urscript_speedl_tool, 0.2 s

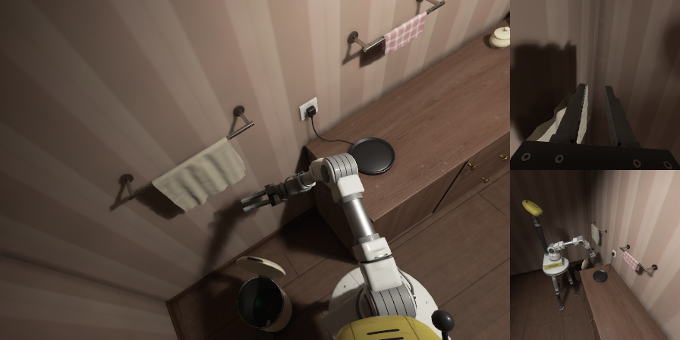R -301 1080 510, -96 1 -27, 27 -2 -96, 28. Camera 1973, -20 83 52, 97 23 0

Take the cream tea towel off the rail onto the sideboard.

speedl(in_tool([-0.092, -0.093, 0.008, -0.12, -0.68, -0.05]), a=5)
rq_move(165)
